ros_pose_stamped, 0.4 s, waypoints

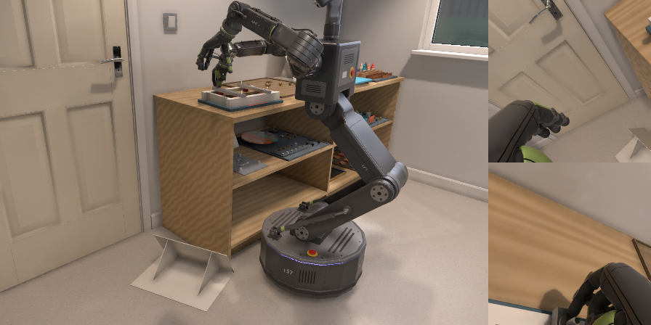R 585 38 890, 3 4 -100, 82 -57 0, 7, tips 17 31 106, 18 62 108, 6 45 65, -10 42 58, -22 41 52. L 283 432 1056, 0 0 -100, -100 0 0, 96, tips 15 12 123, 21 -106 124, 4 -106 125, -13 -107 122, -28 -104 102. Base. Camera -586 1580 1254, 50 -78 -37, -83 -55 3
right_pose: {position: {x: 0.5853, y: 0.0376, z: 0.8902}, orientation: {x: -0.885, y: -0.465, z: -0.022, w: 0.012}}
right_gripper: {position: 0.0073}
right_thumb: {thumb_x: 0.0175, thumb_y: 0.0310, thumb_z: 0.1064}
right_index: {index_x: 0.0180, index_y: 0.0620, index_z: 0.1083}
right_middle: {middle_x: 0.0063, middle_y: 0.0446, middle_z: 0.0648}
right_ring: {ring_x: -0.0102, ring_y: 0.0421, ring_z: 0.0576}
right_little: {little_x: -0.0217, little_y: 0.0412, little_z: 0.0524}
left_pose: {position: {x: 0.2832, y: 0.4324, z: 1.0565}, orientation: {x: -0.707, y: 0.707, z: 0.002, w: 0.001}}
left_gripper: {position: 0.0960}
left_thumb: {thumb_x: 0.0151, thumb_y: 0.0120, thumb_z: 0.1231}
left_index: {index_x: 0.0211, index_y: -0.1057, index_z: 0.1242}
left_middle: {middle_x: 0.0040, middle_y: -0.1062, middle_z: 0.1253}
left_ring: {ring_x: -0.0125, ring_y: -0.1069, ring_z: 0.1215}
left_little: {little_x: -0.0281, little_y: -0.1044, little_z: 0.1022}
base: {forward: 0.0000, left: 0.0000, turn_left: 0.000}

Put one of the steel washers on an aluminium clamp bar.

right_pose: {position: {x: 0.5853, y: 0.0377, z: 0.8899}, orientation: {x: -0.885, y: -0.465, z: -0.022, w: 0.012}}
right_gripper: {position: 0.0044}
right_thumb: {thumb_x: 0.0175, thumb_y: 0.0320, thumb_z: 0.1064}
right_index: {index_x: 0.0180, index_y: 0.0600, index_z: 0.1083}
right_middle: {middle_x: 0.0063, middle_y: 0.0447, middle_z: 0.0648}
right_ring: {ring_x: -0.0106, ring_y: 0.0416, ring_z: 0.0572}
right_little: {little_x: -0.0208, little_y: 0.0408, little_z: 0.0530}
left_pose: {position: {x: 0.2833, y: 0.4323, z: 1.0565}, orientation: {x: -0.707, y: 0.707, z: 0.002, w: 0.001}}
base: {forward: 0.0000, left: -0.0001, turn_left: 0.000}
